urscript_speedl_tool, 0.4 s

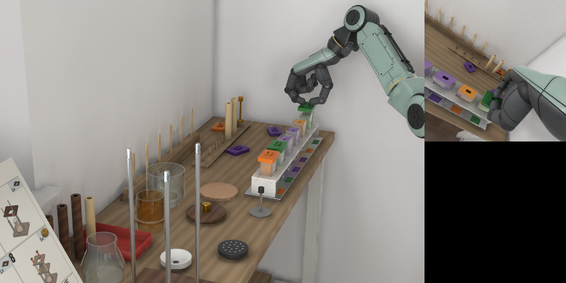R 257 573 1794, -1 100 -4, -92 1 39, 2, tips 23 40 129, 25 68 130, 8 53 78, -14 51 70. Base. Camera 681, 0 35 94, 100 -1 0

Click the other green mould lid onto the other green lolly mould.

speedl(in_tool([0.001, -0.002, 0.005, 0.02, 0.05, -0.01]), a=5)
rq_move(255)
set_thumb([0.000, 0.000, 0.000])
set_index([0.000, 0.000, 0.000])
set_middle([0.000, 0.000, 0.000])
set_ring([0.000, 0.000, 0.000])
set_base([0.000, 0.000, 0.000])
